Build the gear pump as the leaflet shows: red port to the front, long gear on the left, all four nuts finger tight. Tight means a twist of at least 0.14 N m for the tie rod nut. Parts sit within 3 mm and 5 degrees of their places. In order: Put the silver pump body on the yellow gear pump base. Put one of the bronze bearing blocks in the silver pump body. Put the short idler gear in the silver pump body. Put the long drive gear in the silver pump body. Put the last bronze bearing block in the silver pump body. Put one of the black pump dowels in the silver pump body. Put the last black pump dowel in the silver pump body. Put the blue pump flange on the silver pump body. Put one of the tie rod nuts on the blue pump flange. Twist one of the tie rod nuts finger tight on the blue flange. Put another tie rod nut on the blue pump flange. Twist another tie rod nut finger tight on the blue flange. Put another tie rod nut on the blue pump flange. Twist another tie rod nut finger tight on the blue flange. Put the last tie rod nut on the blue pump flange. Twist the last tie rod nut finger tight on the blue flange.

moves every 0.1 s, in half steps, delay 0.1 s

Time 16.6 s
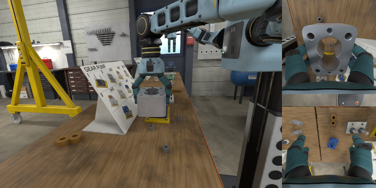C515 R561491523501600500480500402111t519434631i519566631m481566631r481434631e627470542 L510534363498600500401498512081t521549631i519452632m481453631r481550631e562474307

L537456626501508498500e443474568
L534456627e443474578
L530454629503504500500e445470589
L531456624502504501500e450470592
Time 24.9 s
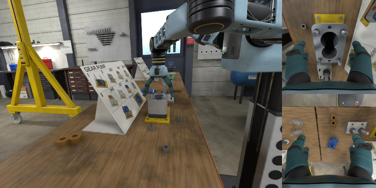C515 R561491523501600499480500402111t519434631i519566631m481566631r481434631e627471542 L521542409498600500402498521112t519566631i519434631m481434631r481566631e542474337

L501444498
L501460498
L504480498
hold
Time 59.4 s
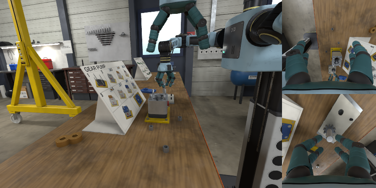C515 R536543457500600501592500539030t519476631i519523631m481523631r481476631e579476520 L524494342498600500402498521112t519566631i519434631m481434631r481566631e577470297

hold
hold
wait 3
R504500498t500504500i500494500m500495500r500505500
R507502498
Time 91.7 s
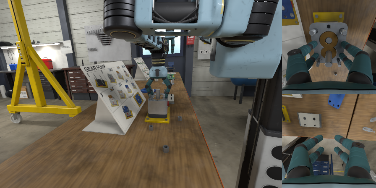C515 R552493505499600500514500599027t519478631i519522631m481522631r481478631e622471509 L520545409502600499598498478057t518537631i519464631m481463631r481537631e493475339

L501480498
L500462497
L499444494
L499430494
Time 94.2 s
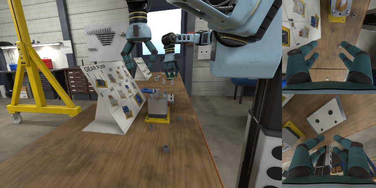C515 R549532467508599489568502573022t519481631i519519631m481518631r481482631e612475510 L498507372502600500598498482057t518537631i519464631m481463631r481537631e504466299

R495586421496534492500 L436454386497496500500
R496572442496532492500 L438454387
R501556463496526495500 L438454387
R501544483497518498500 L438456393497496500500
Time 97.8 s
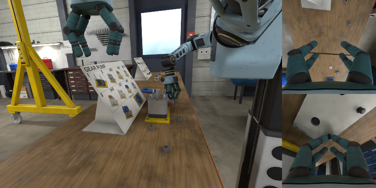C515 R548562454511598484584500554006t519490631i519513631m481510631r481490631e597482509 L476495334502600499599498486057t518537631i519464631m481463631r481537631e519472280

Rt500500499i500501500m500495500r500505500
Rt500504498i500494498m500495498r500505498
Rt500508496i500488495m500490495r500510495
R503498500t500512495i500482492m500485491r500515491
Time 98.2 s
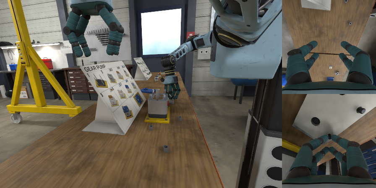C515 R548562454511598484584500554004t519492631i519513631m481507631r481494631e597482509 L476495334502600499599498486057t518537631i519464631m481463631r481537631e519472280

R503494500r500514492
R503488500i500483492
R503480500
R504474498
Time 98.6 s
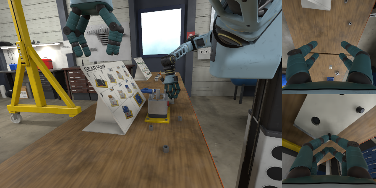C515 R548561454511598484584500554002t519493631i519512631m481505630r481495630e597482509 L476495334502600499599498486057t518537631i519464631m481463631r481537631e519472280

R503472500
R503474500
R502482501
hold
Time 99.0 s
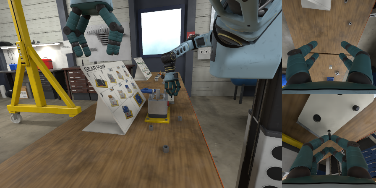C515 R548556454511598484584500554002t519493631i519512631m481506630r481495630e599480510 L476495334502600499599498486057t518537631i519464631m481463631r481537631e519472280

hold
hold
R496486495500510500500
R488472486500520500500
R474454462500536500500
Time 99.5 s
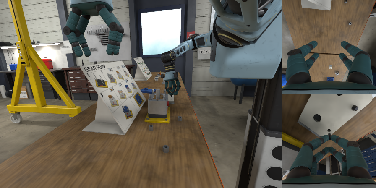C515 R548555454511598484585500553002t519493631i519512631m481506630r481495630e599480510 L476495334502600499599498486057t518537631i519464631m481463631r481537631e519472280

R460442437500546500500 L503500500
R446436416500550500500e422468481
R438436407500548500500e406464468
R431438402499544502500e400464459
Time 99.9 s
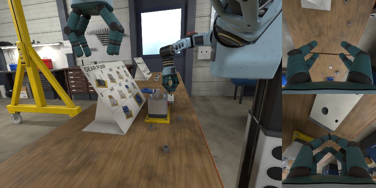C515 R542547446507598482595499532002t519493631i519512631m481506630r481495630e591477508 L476495335502600499599498486057t518537631i519464631m481463631r481537631e519471280

R430442401499544502500e400466449
R430444401499546502500e405466443
R435448407497546500500e416468441
R449462426497546500500
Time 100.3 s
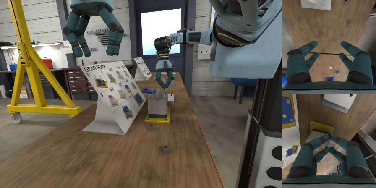C515 R530537429502598482600499506002t519493631i519512631m481506630r481495630e574470500 L475495334502600499599498486057t518537631i519464631m481463631r481537631e519471280

R464478448499544502500
R479502471499532502500
R491518488
R497530498
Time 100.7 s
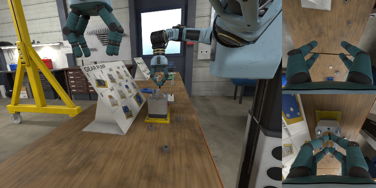C515 R522532419497598481598499481002t519493631i519512631m481506630r481495630e565467492 L475495334502600499599498486057t518537631i519464631m481463631r481537631e519471280

R499528502
R500520503
hold
hold
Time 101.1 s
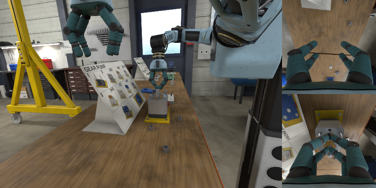C515 R521537418497598481598499479002t519493631i519512631m481506630r481495630e564469492 L476495334502600499599498486057t518537631i519464631m481463631r481537631e519471280

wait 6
R503498502
Ri500482492
hold
hold
R505502504498500506500
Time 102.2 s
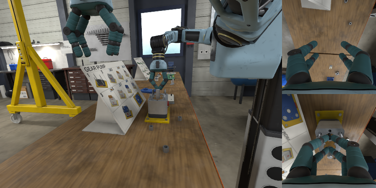C515 R521537419497598481598499479002t519493631i519511631m481506630r481495630e564469492 L476495334502600499599498486057t518537631i519464631m481463631r481537631e519471280

R506504505494500511500
R509504504
hold
hold
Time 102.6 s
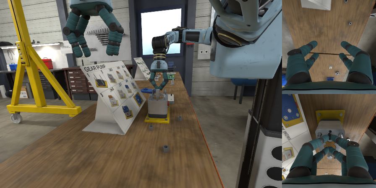C515 R522538419493597479598503479002t519493631i519511631m481506630r481495630e566469494 L476495334502600499599498486057t518537631i519464631m481463631r481537631e519471280

R502500501
hold
hold
hold
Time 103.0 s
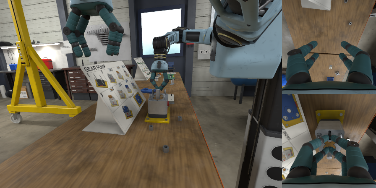C515 R522538419492597478598503479002t519493631i519511631m481506630r481495630e567470494 L475495334502600499599498486057t518537631i519464631m481463631r481537631e519471280

R503506500
R503514500499500502500
R501520498
R503520500
hold
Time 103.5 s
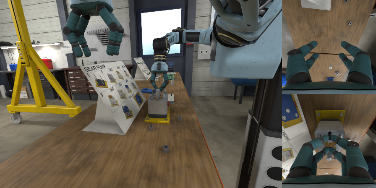C515 R522540419492597478598504479002t519493631i519511631m481506630r481495630e566470494 L476495334502600499599498486057t518537631i519464631m481463631r481537631e519471280

hold
hold
R503500500
hold
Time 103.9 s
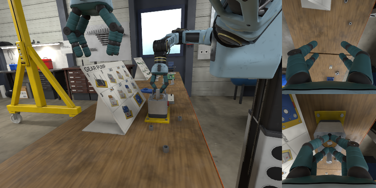C515 R522542419492597478598504479002t519493631i519511631m481506630r481495630e566471494 L476495334502600499599498486057t518537631i519464631m481463631r481537631e519471280

hold
Rt500505498i500491496m500493497r500507497
Rt499500500i500501500m500501500r500501500
Rt500498500i500502500m500502500r500498500
Rt500496500i500504500m500504500r500496500
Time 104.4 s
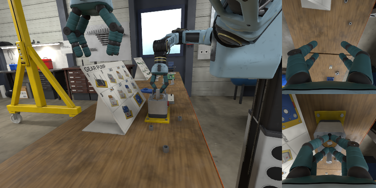C515 R522542419492597478598504479003t519492631i519512631m481506631r481494630e566471494 L476495334502600499599498486057t518537631i519464631m481463631r481537631e519471280

Rt500491500i500508500m500508500r500491500
Rt500490500i500509500m500508500r500491500
Rt500494500i500510500m500507500
Rt500496500i500510500
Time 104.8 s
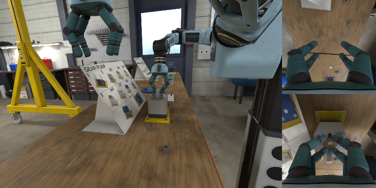C515 R522542419492597478598504479013t519486631i519515630m481513631r481487631e566471494 L475495334502600499599498486057t518537631i519464631m481463631r481537631e519471280

Rt500498500i500508500r500498500
Ri500507501
R503496500t500500501i500499501
R504488498i500498501
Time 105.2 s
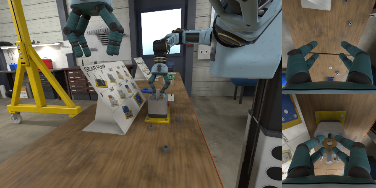C515 R522542419492597478598504479023t519482631i519522630m481517631r481484631e566471494 L476495334502600499599498486057t518537631i519464631m481463631r481537631e519471280

R506472499t500501500i500497501
R504454501i500496500
R502440501
R500434500i500498500
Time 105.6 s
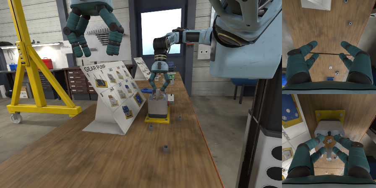C515 R522538419491597478598504479020t519483631i519519631m481517631r481483631e567470495 L476495334502600499599498486057t518537631i519464631m481463631r481537631e519471280

R499440502
R499454502
R500470503
hold
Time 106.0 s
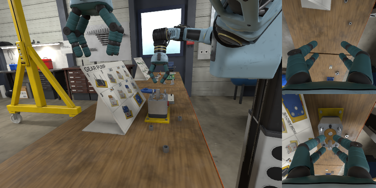C515 R522528419491597478598504479018t519483631i519517631m481517631r481483631e568466495 L476495334502600499599498486057t518537631i519464631m481463631r481537631e519471280

hold
R503498500
hold
hold
B496501500
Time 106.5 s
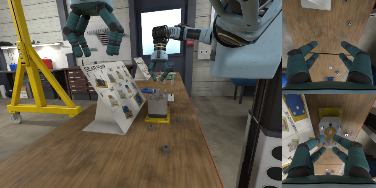C515 R522526419492597478598504479018t519483631i519517631m481517631r481483631e568465495 L476495334502600499599498486057t518537631i519464631m481463631r481537631e519471280

B484502500
B468505499
B455507499
B449509499
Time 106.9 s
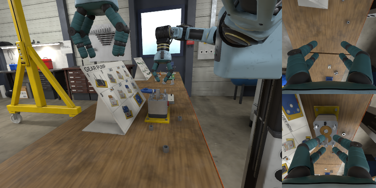C515 R528527415492597478598503479018t519483631i519517631m481517631r481483631e574465491 L481496331503600499599497486057t518537631i519464631m481463631r481537631e525472277

B452508500
B463506499
B480503499
hold
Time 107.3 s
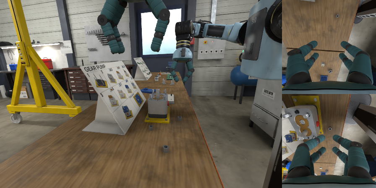C515 R546525403491597479598504479018t519483631i519517631m481517631r481483631e590465480 L500495318502600500599498486057t518537631i519464631m481463631r481537631e540471266

hold
hold
hold
hold
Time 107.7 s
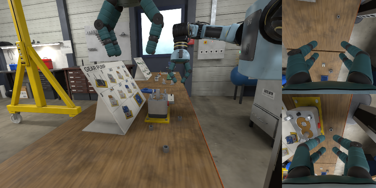C515 R543527405492597478598503478018t519483631i519517631m481517631r481483631e591465480 L497496321503600499599497486057t518537631i519464631m481463631r481537631e541471266

hold
hold
hold
R501504516500492503500t500498500i500502500m500502500r500498500
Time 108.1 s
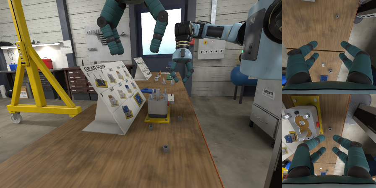C515 R545526404491597478598504479018t519483631i519517631m481517631r481483631e591465480 L498495320502600499599498486057t518537631i519464631m481463631r481537631e541471266

R506508532502480507500
R512518560504460511500
R519526585509444514500
R523534608512432517500
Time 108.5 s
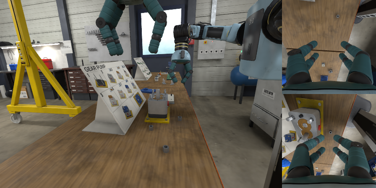C515 R545528410491597478599508493021t519481631i519519631m481518631r481482631e595467482 L498495320502600499599498486057t518537631i519464631m481463631r481537631e541471266

R526536621514428518500 L503498502
R526540628517424518500
R525542629519424517500
R523542628523424515500e582518525
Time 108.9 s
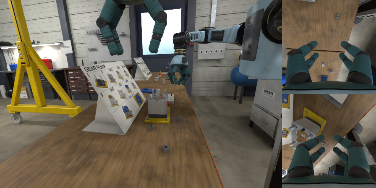C515 R548534430489598481592517535021t519481631i519519631m481519631r481481631e609472491 L498495320502600499599498486057t518537631i519464631m481463631r481537631e541472266

R520538626526426515500
R521534624526430515500
R524534624526434512500
R523534625526440512500
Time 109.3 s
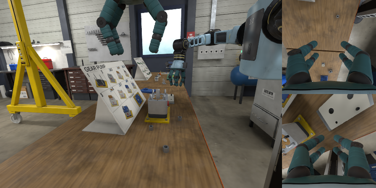C515 R551541451486598489567517572021t519481631i519519631m481519631r481481631e623476495 L498495320502600499599498486057t518537631i519464631m481463631r481537631e541471266

R521536624527444511500
R516540608528444509500
R513540585530446510500
R507536553525456507500
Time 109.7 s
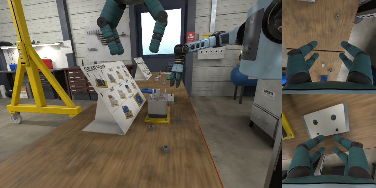C515 R554547471482598498539509592021t519481631i519519631m481519631r481481631e635479495 L498495320502600499599498486057t518537631i519464631m481463631r481537631e541471266

R505530529519470505500
R502528514510484503500
R502526504
R502518501
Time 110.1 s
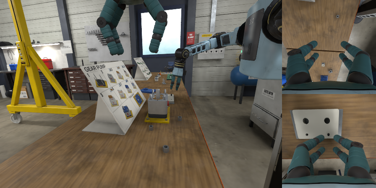C515 R555553476479598505522500598021t519481631i519519631m481519631r481481631e637481495 L498495320502600499599498486057t518537631i519464631m481463631r481537631e541471266

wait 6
R501500498
hold
hold
hold
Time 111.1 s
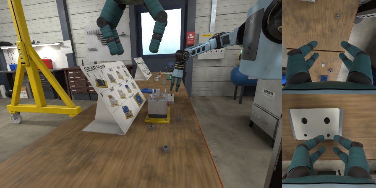C515 R554554476479598505521500598021t519481631i519519631m481519631r481481631e637481495 L498495320502600499599498486057t518537631i519464631m481463631r481537631e541471266

R502512497
R502526497
R504540495
R502546497e486504502
R504542498
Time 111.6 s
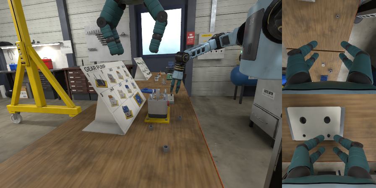C515 R554558476479598505522500598021t519481631i519519631m481519631r481481631e636482495 L498495320502600499599498486057t518537631i519464631m481463631r481537631e541471266

R503530500
R503516500
hold
hold
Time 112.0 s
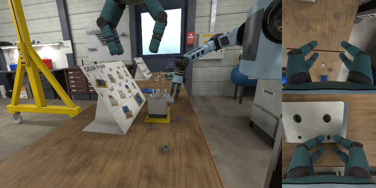C515 R555564476479598505522500598021t519481631i519519631m481519631r481481631e634483495 L498495320502600499599498486057t518537631i519464631m481463631r481537631e541471266

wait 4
R504498498t500504500i500496500m500496500r500504500
R506496499502498501500
Rt500505500i500496500
Rt500505500i500496500m500496500r500504500
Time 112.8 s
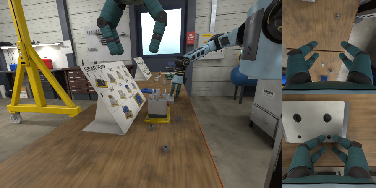C515 R555564475479598505521499598015t519484631i519516631m481516631r481484631e634483495 L498495320502600499599498486057t518537631i519464631m481463631r481537631e541471266

Rt500505500i500496500m500496500r500504500
Rt500505500i500496500m500496500r500504500
Rt500505500i500496500m500496500r500504500
Rt500505500i500496500m500496500r500504500
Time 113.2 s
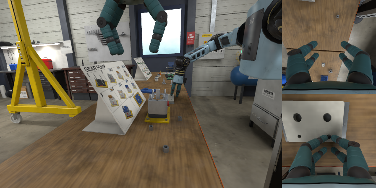C515 R555564476479598505521499598006t519490631i519512631m481512631r481488631e635483495 L498495320502600499599498486057t518537631i519464631m481463631r481537631e541471266

Rt500499500i500501500m500496500r500504500
Rt500499500m500496501r500504501
Ri500500499m500496500r500504500
Rt500502499i500498499m500499500r500501500
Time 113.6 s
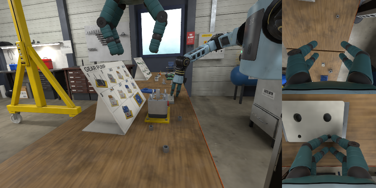C515 R555564475479598505521499598007t519490631i519513631m481508631r481492631e635483495 L498495320502600499599498486057t518537631i519464631m481463631r481537631e541471266

R503494500t500506498i500491497m500494497r500506497
R502488501t500510496i500486495m500488494r500512494
R502480501t500508497i500487495m500490495r500510495
R502476501t500508497
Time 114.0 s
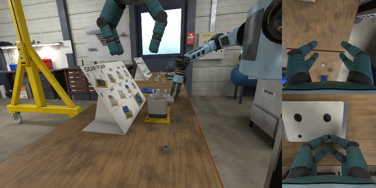C515 R555563476478598505521499598003t519492631i519511631m481506630r481494630e635483495 L498495320502600499599498486057t518537631i519464631m481463631r481537631e541471266

R502472501m500490495r500510495
R502474501i500488495
R502482501
Ri500487495
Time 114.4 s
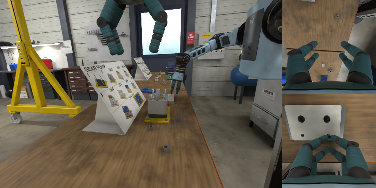C515 R555558476478597505521499598002t519492631i519511631m481506630r481494630e636482495 L498495320502600499599498486057t518537631i519464631m481463631r481537631e541471266

Rt500508496m500489494r500511494
Rt500509496i500486494
hold
hold
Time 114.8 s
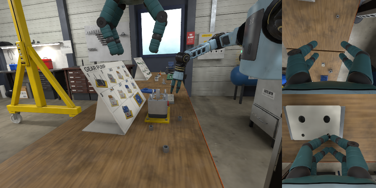C515 R555558476479598505521499598002t519492631i519511631m481506630r481494630e637482495 L498495320502600499599498486057t518537631i519464631m481463631r481537631e541471266

R503482500i500485493m500488494r500512494
R501462498t500509496
R501430498
R501404496i500484493m500487494r500513494
R495382486t500510495m500487493r500513493
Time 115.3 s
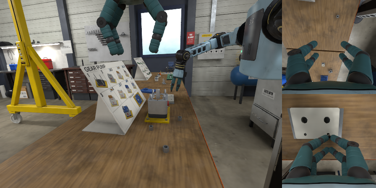C515 R555553476478597505521499598002t519492631i519511631m481506630r481494630e638481495 L498495320502600499599498486057t518537631i519464631m481463631r481537631e541471266

R486374472500504500500i500484492
R476386446498522499500e450460500
R465408421498542499500e423452499
R456436399498560499500
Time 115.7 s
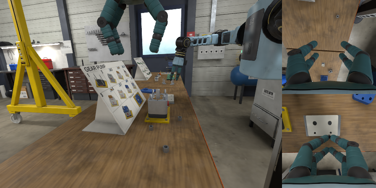C515 R553533472478597506524500597002t519492630i519511631m481506630r481494630e637477495 L498495320502600499599498486057t518537631i519464631m481463631r481537631e541471266

R452460385500568500500
R446480376500570500500
R443492374500568500500
R441498372499568502500e353470436
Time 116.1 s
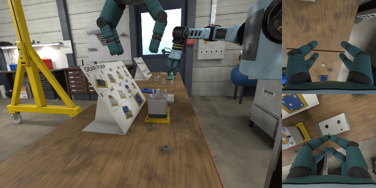C515 R545524455482598513557499582002t519492630i519510631m481506630r481494630e617469493 L498495320502600499599498486057t518537631i519464631m481463631r481537631e541471266

R440500374499566502500e359470418
R444500372499566502500e369476405
R447502372499566502500
R449500373499566502500
